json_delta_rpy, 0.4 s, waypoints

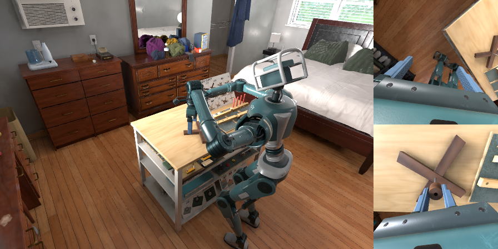R 514 -57 122, 0 0 -100, -1 -100 0, 31. L 309 382 387, 0 0 -100, 39 -92 0, 110. Base. Camera -181 1126 978, 48 -68 -55, -81 -59 3

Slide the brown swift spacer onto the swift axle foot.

{"right": {"position": {"x": -0.6, "y": 1.1, "z": -5.3}, "rotation": {"roll": 0.0, "pitch": -0.1, "yaw": 0.0}, "grip": 0.00}, "base": {"forward": 0.0, "left": 0.2, "turn_left": 0.0}}
